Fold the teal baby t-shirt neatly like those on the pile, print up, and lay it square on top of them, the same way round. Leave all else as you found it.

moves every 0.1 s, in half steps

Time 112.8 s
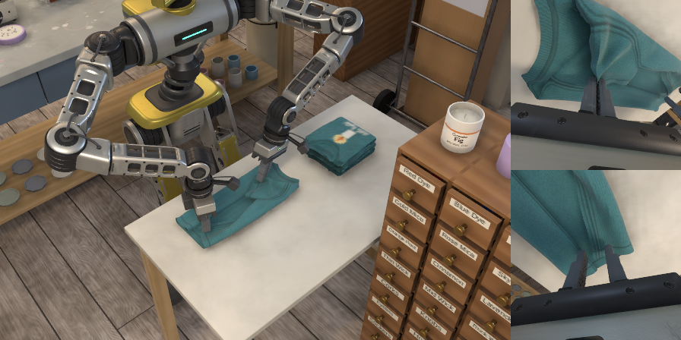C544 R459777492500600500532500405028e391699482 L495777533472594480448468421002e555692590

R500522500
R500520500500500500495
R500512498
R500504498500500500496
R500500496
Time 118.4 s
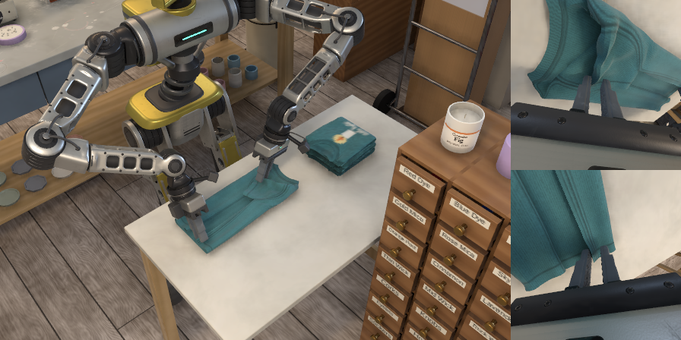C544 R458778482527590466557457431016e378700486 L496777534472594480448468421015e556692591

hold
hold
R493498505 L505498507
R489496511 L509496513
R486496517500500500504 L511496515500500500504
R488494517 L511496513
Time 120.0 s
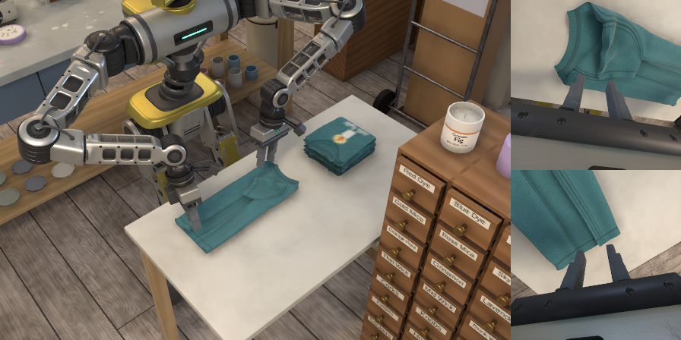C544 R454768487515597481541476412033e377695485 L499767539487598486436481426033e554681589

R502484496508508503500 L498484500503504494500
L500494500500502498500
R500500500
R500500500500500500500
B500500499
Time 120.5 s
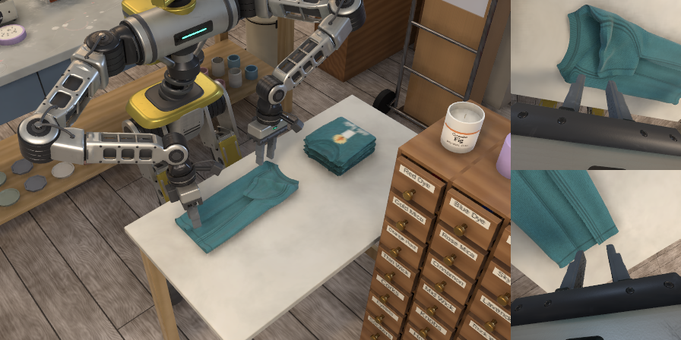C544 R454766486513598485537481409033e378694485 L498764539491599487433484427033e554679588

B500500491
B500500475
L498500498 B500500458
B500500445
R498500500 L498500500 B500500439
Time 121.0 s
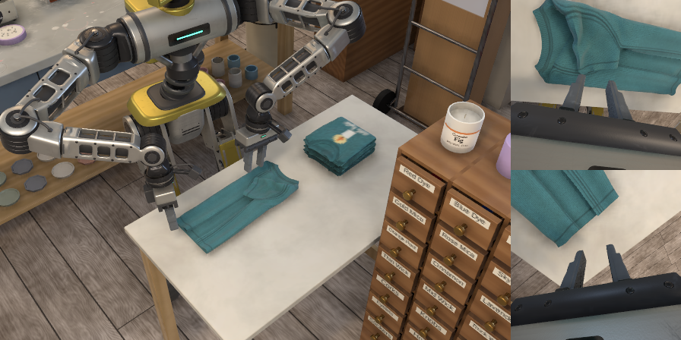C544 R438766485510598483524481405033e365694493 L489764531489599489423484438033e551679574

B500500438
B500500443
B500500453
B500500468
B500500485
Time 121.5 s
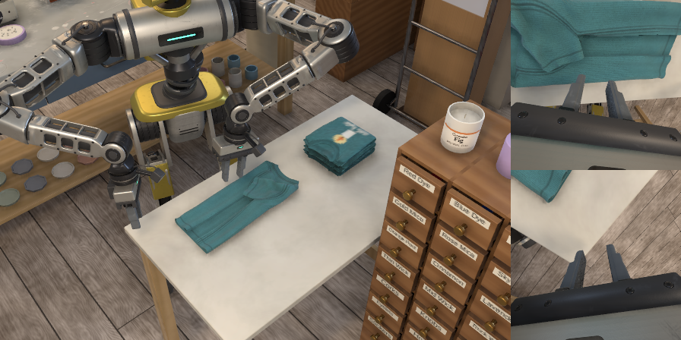C544 R417766486507598482507481402033e345694509 L476764523487599491414485452033e544679552

R502500500 L502500500
hold
hold
hold
R513500491502506500500 L496500498500498498500
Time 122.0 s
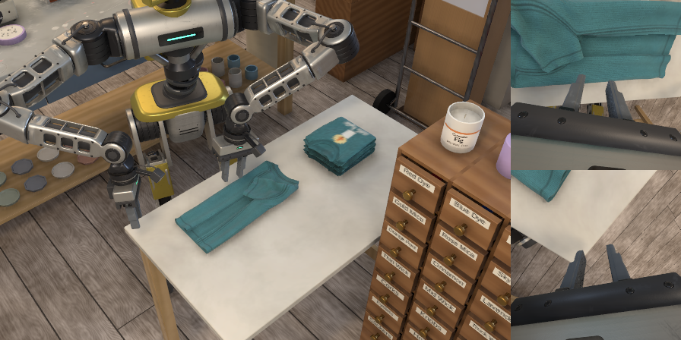C544 R418766486507598482506481402033e345694509 L476764523488599491414485452033e544679552

R526500483504510500500 L492500497501496494500
R534500479506514501500 L488500497503494492500
R536498478506516501500 L486500497503494492500
R539498476506516501500 L486500497501492492500
R541498474506518501504 L486500497501492492504
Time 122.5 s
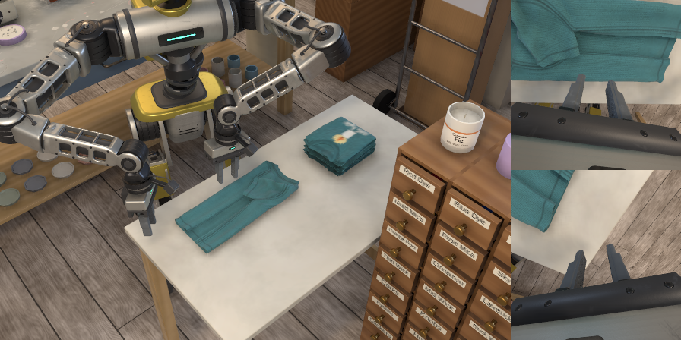C544 R428765480504599487492487401036e355696503 L473764522495600492416491446033e538679547

R541502474508520503500 L484500494503492490500
R543504474508522503497 L481502492503492488500
R543504476508522501500 L479502490503492488500
R540504478508522501500 L479500490503490490500
R540502482508524501500 L477500488503490490500
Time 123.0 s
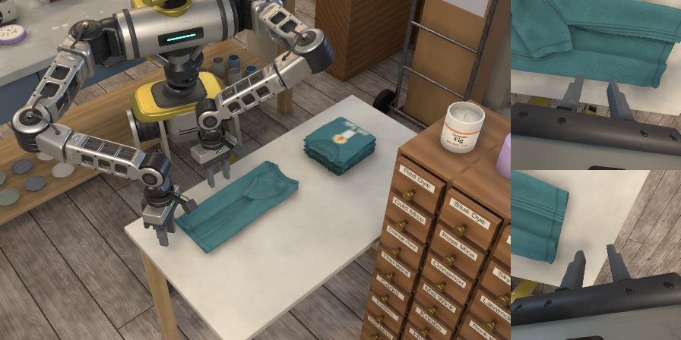C544 R438766474500600494473494404034e370698498 L468764520505600495420501440037e528679540

R539502488510524501500 L475500485503490488503
R535504491510524501500 L476500483501490488500
R531502495508526501505 L476500481501492488500
R528500503508524501500 L472500475501494492500
R525502509508520501496 L465504470500498498503
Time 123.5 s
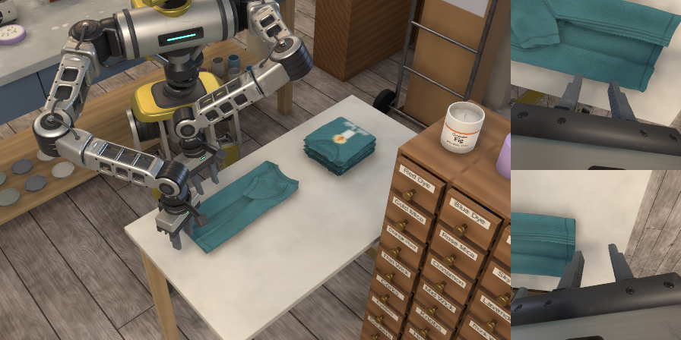C544 R449767472499600504449503414039e382700496 L460765514516599498426510433040e515680535

R525504513506518503500 L461508466500500500495
R527506513506518503500 L459512464
R529512513506518501500 L456516459
R527516513506516501500 L456520459
R523518512506516501500 L459522464
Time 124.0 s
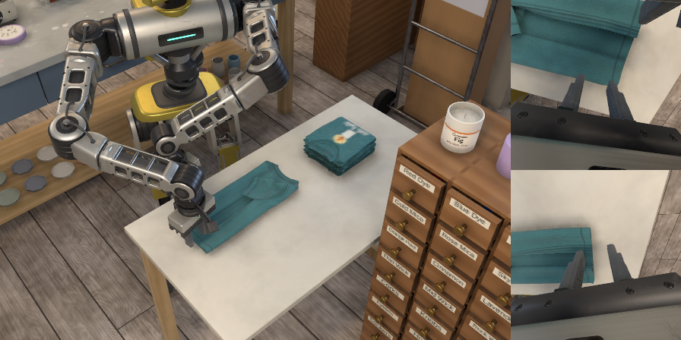C544 R455769476498600510437506423036e390702496 L449768504516599498426511433036e501686532

R521520512506516501500 L467524469
R517520510506516501500 L475522473
R511520507506514501500 L480522480
R506518505504510500500 L489522489
R504516500502506500500 L497520494
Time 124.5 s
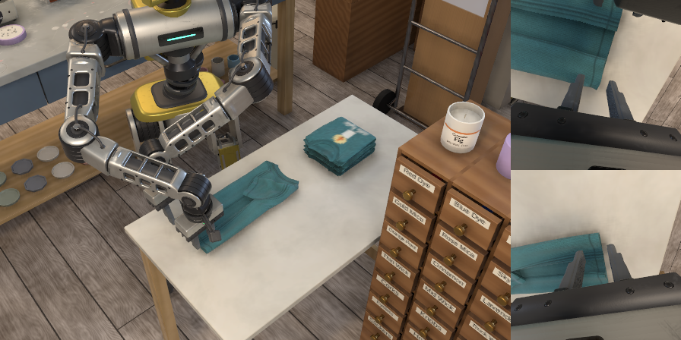C544 R459775478499599515426510433036e394706497 L443775498516599498426511434036e492693532

R502518498 L498520498
R502520500 L500520498
R500520500 L500520498
R500520500 L500520500
R500520500 L502516500e502520502
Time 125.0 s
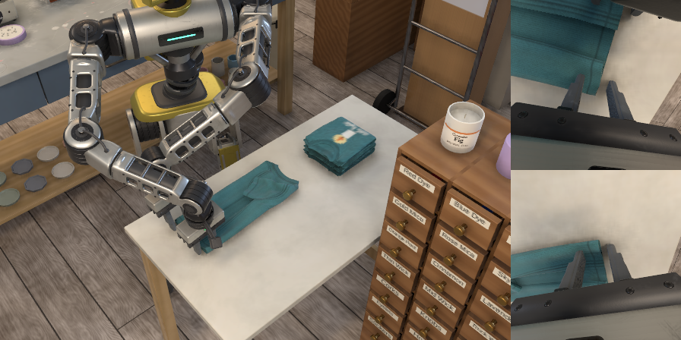C544 R460781478499599516426510433036e396708498 L442781497516599498426510434036e490696532

R500518500 L502514500e504522502
Le504514502
L500504500
hold
hold
R500506500500500500496 L502504500500500500496
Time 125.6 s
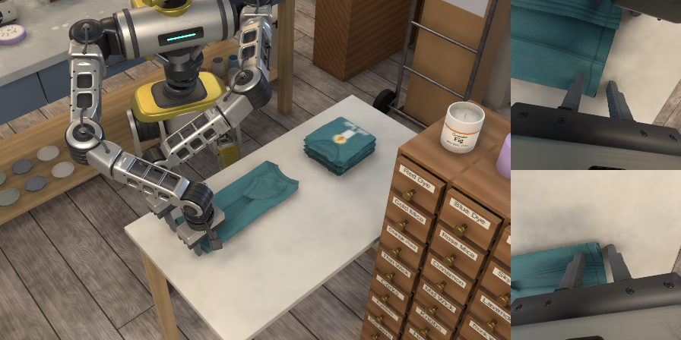C544 R460782478499599515426510433036e396709498 L443782497516599497426510434035e491699533

R502506502500500500491 L502504502500500500492
L504504504
R502506504502500500496 L504504504502500500495
R503506506 L504504504
R503508506500500500495 L504504502500500500495
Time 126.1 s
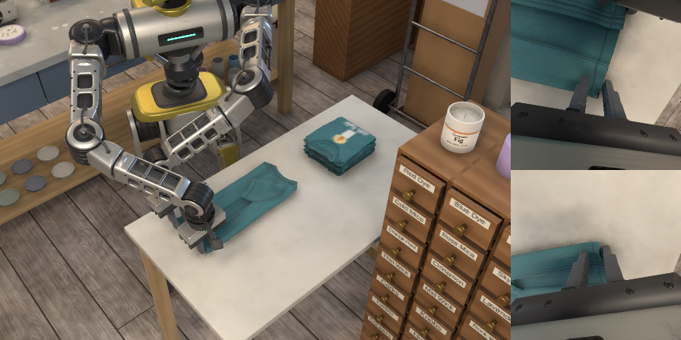C544 R460782479500599516426510434018e397709498 L443782498516599498426510434018e492699533

L504504504
R500506504500500500495 L504504502500500500495
R502506504 L504504502
R502508504502500502496 L504504502500500500496
R501506506 L504504504
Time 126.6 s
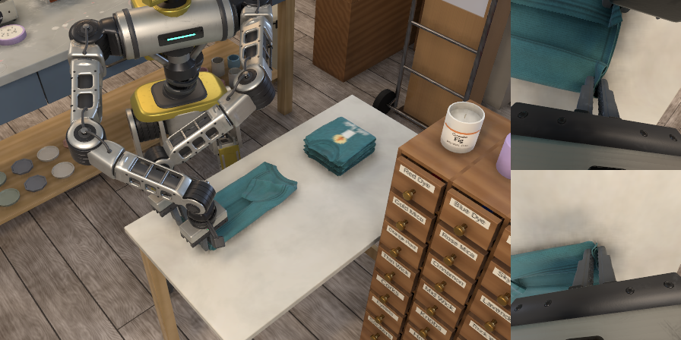C544 R461782479500599516426510434009e397709498 L444782499516599497426510434009e493699533

R502506504500500502497 L504506502500500500497
R502508504 L504506502
R502508504 L504506504
R504508504 L504506504
R504508504 L504506504
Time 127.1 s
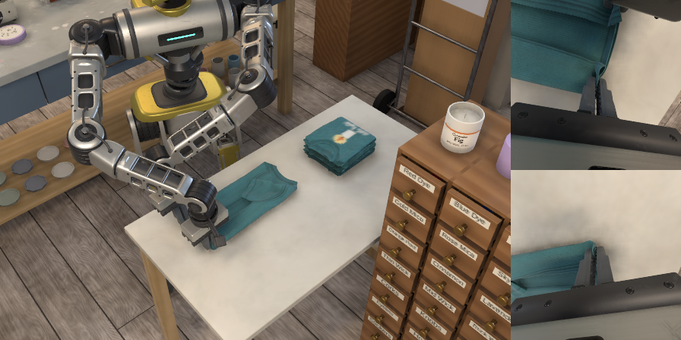C544 R462782480500599515426510434005e398709498 L445782499516599497426510434005e494698533

R504508504502500500490
R502508502
hold
hold
R500498502500500502500 L500496500500500502500
R500488502498500502500 L498486498
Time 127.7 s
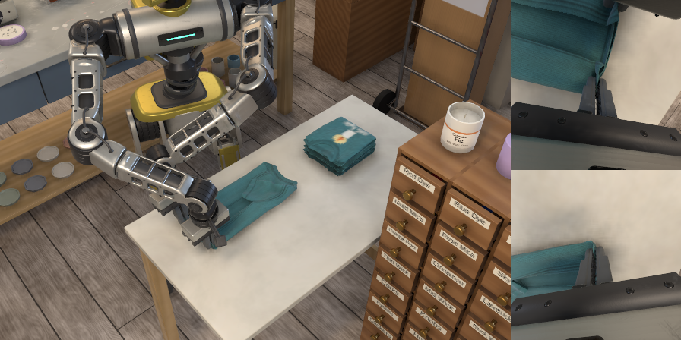C544 R462781480499599516426510434004e398709498 L445781500515599497426509434004e495698533

R500480500498500504500 L500478498498500504500
R500472500498500504500 L502472500
R504468502496500504500 L506470503498500504500
R506464501496500504500 L506466505495500506500
R508464505495500506500 L507462507495500506500
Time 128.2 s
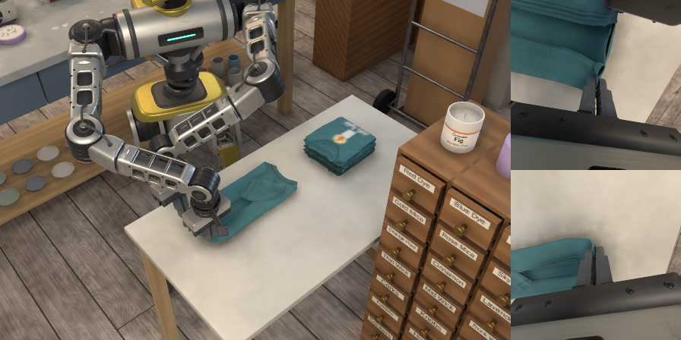C544 R463774481496599512425505434004e398705497 L445773500511599494425505434004e500693532

R511462511495500506500 L511460509495500506500
R513458515495500508500 L513460513495500506500
R516454516495500508500 L516460518495500506500
R522456518495500506500 L522458522495500506500
R526460521493500505500 L526458523495500506500
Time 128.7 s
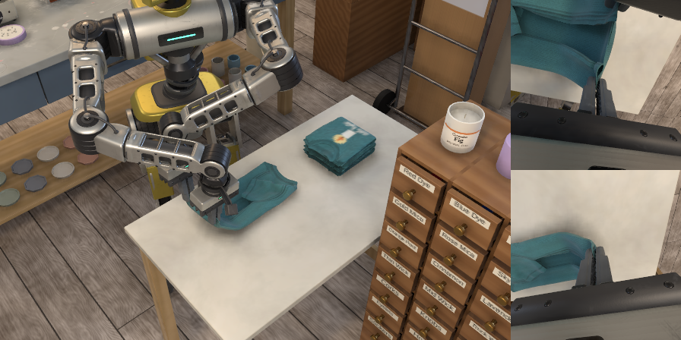C544 R467762485490599508425498434004e402698497 L450762504506599489425497434004e511684534

R528462523493500507500 L530460523495500508500
R531462527495500508500 L532462525495500508500
R535464528495500508500 L531464529493500505500
R537468528493500507500 L531468531493500505500
R537472530493500507500 L535474532495500508500
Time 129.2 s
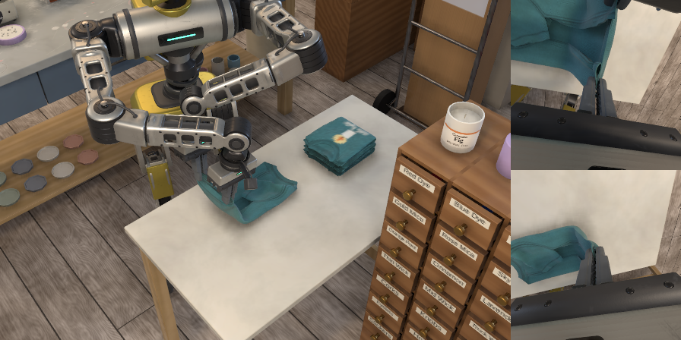C544 R476751492484599502426489434004e414693499 L458751512500598483426488434004e525677539

R537476532493500507500 L537478532495500508500
R537480534493500505500 L535482532495500506500
R535484534495500506500 L535486532495500506500
R533488533495500506500 L537490530495500506500e547488537
R535492532493500505500 L537492528495500506500
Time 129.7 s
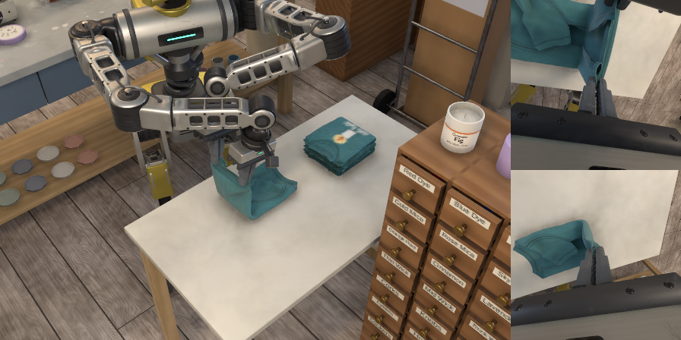C544 R485746500478598497426482435004e426689504 L467747520494597478427481435004e540674549

R531496527493498505500 L533494528495500506500
R530498523495498506500 L531498527498500504500
R526500523498500504500 L526500525498500504500
R522502522498500504500 L522500520
R518502520 L518500516498498502500
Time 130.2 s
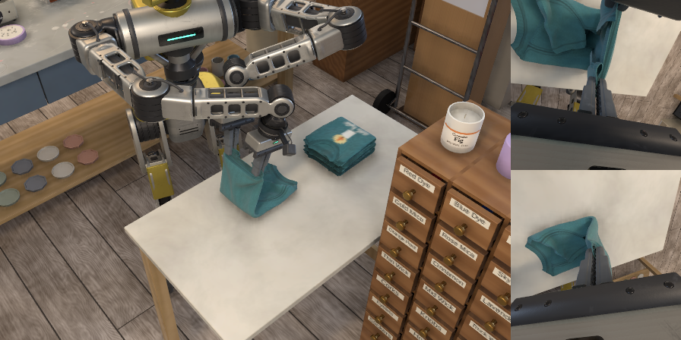C544 R494746508473596492428475435004e437689511 L477746528489596474428475436004e550674559

R515502514498500502500 L515500512498500502500
R507502507
hold
hold
hold
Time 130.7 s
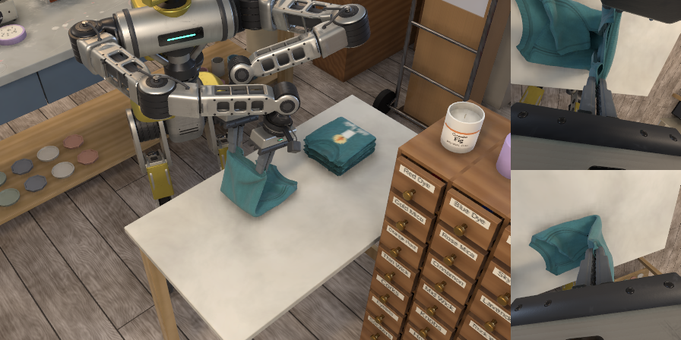C544 R496746510473596491428474436004e439689513 L478746529488596474428474436004e552674561

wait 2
R498500500 B500500501
B500500502
R498500498 B500500503
R498500498500502502500 L498500498 B500500503
R496500498 L496500498 B500500504
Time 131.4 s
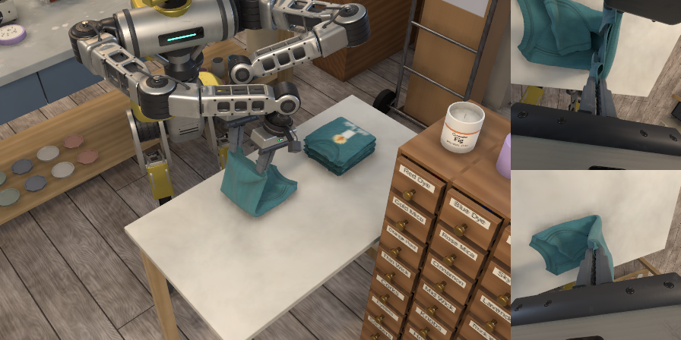C544 R496746510472596491428473435004e439689513 L479746529489596473428474435004e552674562

R496500498500502500500 L496500498500502500500 B500500506
R496500496 L496500498 B500500507
R494500495500502500500 L496500498500502502500 B500500507
R490500495 L494500497 B500500508
R490500495500502500500 L492500497500502500500 B500500510
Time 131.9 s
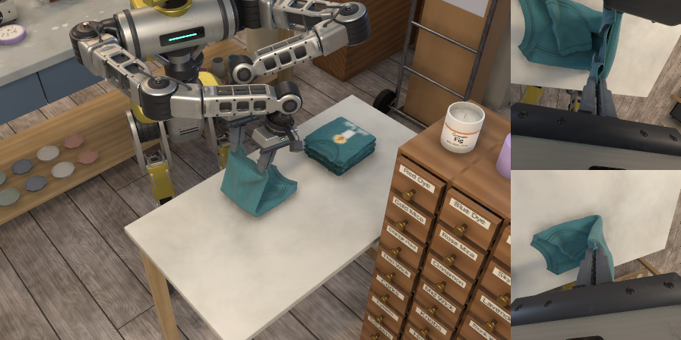C544 R497746511472596491429473435004e440689512 L479746529488596473429473435004e553675564

R491500493500504500500 L490500495500504500500 B500500511
R489500493500504500500 L490500495500504500500 B500500511
R487500491500504500500 L490500495500504500500 B500500512
R487500491500504500500 L489500493500504500500 B500500513
R487500491500506500500 L489500493500506500500 B500500514
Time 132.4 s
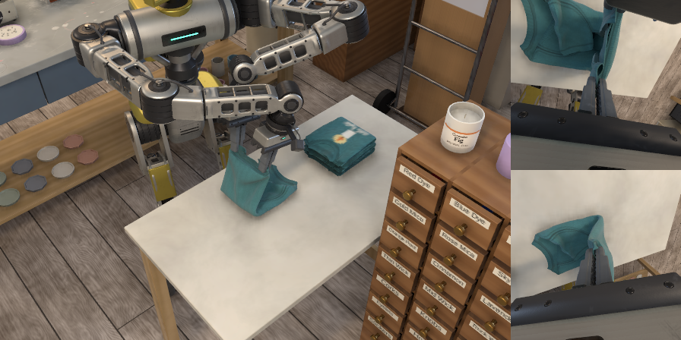C544 R498746511473596491429474434004e441689509 L480746530489596473430473434004e552675567

R483500490498506500500 L489500493500506500500 B500500515
R483500488500504502500 L487500491498506500500 B500500516
R483500486500506502500 L485500490498506500500 B500500516
R481500488500506500500 L485500492500506500500 B500500517
R479500488500506500500 L485500490500506500500 B500500518
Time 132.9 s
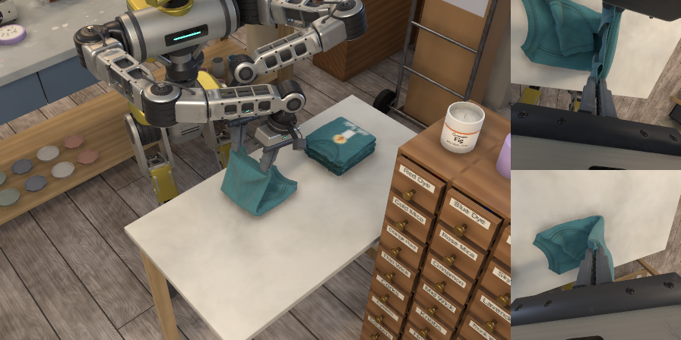C544 R498746512472596490430473434004e442689506 L481746530489596473430473434004e552675570

R479500486500508500500 L485500490500506500500 B500500518
R479500486500508500500 L483500490500506500500 B500500519
R477500486500506500500 L481500490500508500500 B500500520
R477500486500506500500 L483500490500508500500e487494485 B500500520
R478498484500508500500 L483500488500508502500 B500500521
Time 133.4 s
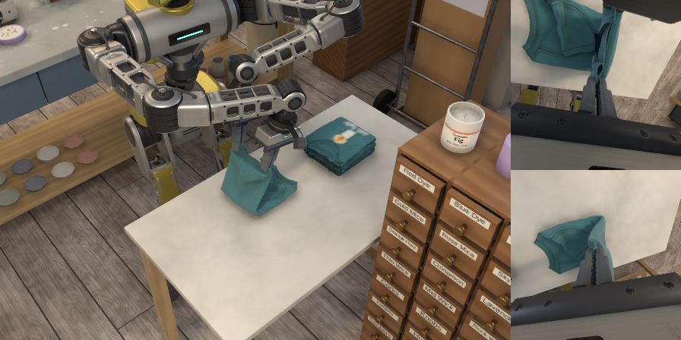C544 R499746512473596490431474433004e444689501 L481746531490596473430473433004e550675575

R476500483500508502500 L481500488500508500500 B500500522
R476500483500508502500 L479500488500508500500 B500500522
R474500481500508500500 L479500488500508500500 B500500522
R474500481500508500500 L479500486500508500500 B500500522
R474500481500510500500 L479500486500508500500 B500500523
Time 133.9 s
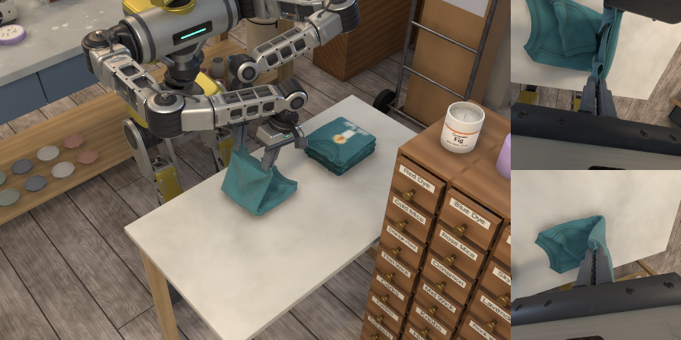C544 R499746513473596490431473433004e446689497 L481746531490596473431474433004e548675579

R472500481500510500500 L479500488500510502500 B500500524
R472500481500508500500 L479500488500510502500 B500500524
R472500481500508502500 L477500488500508500500 B500500524
R472500481500510502500 L477500486500508500500 B500500524
R472500481500510500500 L477500486500510500500 B500500524
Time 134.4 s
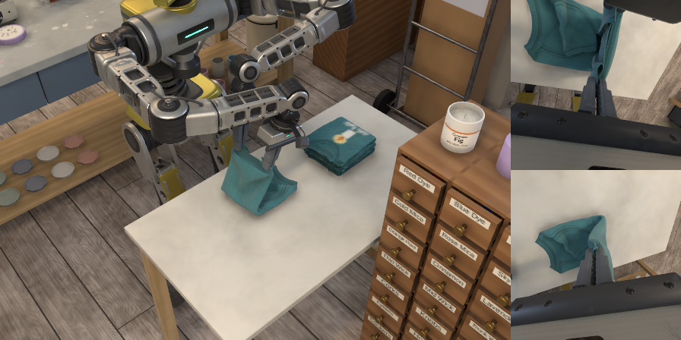C544 R500746513472596490431473433004e448689492 L482746531489596473431473432004e546676584

R472500479500508500500 L477500486500510500500 B500500524
R470500479500510500500 L475500485498510500500 B500500524
R470500479500510502500 L477498486498510500500 B500500525
R472500481500510502500 L477498486500510500500 B500500525
R472500481500510500500 L477500486500508500500 B500500524
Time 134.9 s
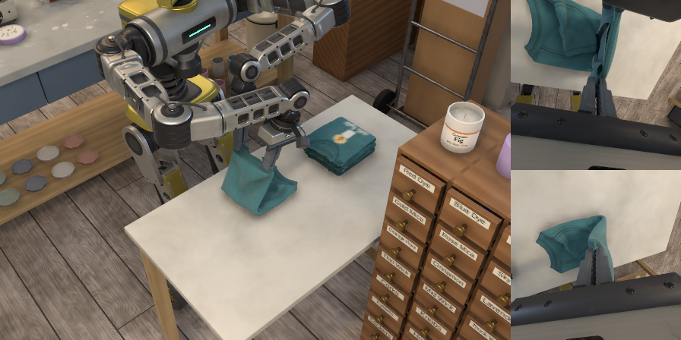C544 R500746513472596490431473433004e450689488 L482746531489596473431473433004e544676589

R470500479500508500500 L477502486500508500500 B500500524
R470500479500508500500 L477500486500510500500 B500500524
R472500479500510500500 L477500486500510500500 B500500524
R472498479500510500500 L477500486500510500500 B500500524
R472500481500510502500 L477500486500510500500 B500500524
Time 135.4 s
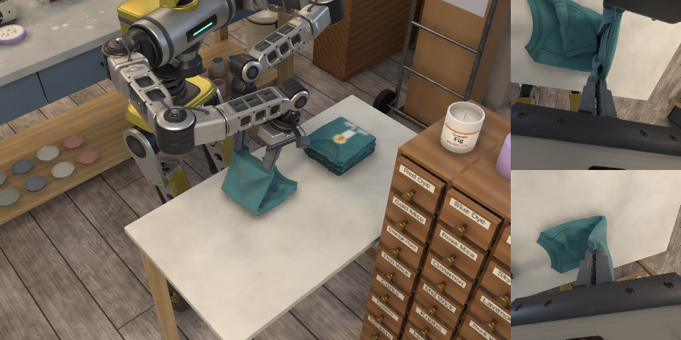C544 R500746513473596490431474432004e452689483 L482746531490596473431473432004e540677593

R472500481500510502500 L477500488500508500500 B500500523
R470500479500508500500 L477500488500508500500 B500500523
R470500481500508500500 L477500486500510500500 B500500523
R474500481500510500500 L479500486500510500500 B500500522
R474500481500510502500 L479500486500508500500 B500500521
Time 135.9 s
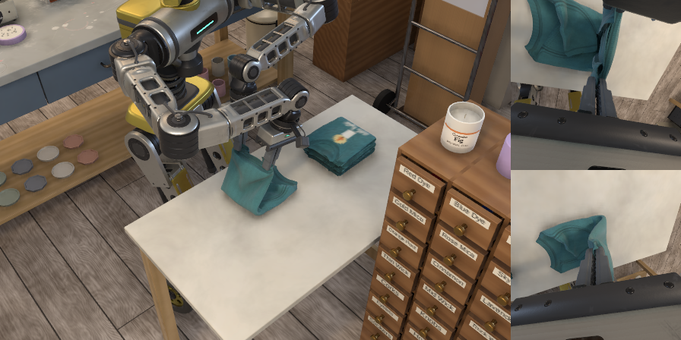C544 R500746513473596490431474432004e454689480 L482746531490596473431474432004e537678596

R474500481500508502500 L479500486500508500500 B500500521
R474500481500508500500 L479500488500510502500 B500500521
R476500483500508500500 L481498488498508502500 B500500520
R476500483500508500500 L479498488498508500500 B500500520
R476500483500508500500 L481500488500508500500 B500500519
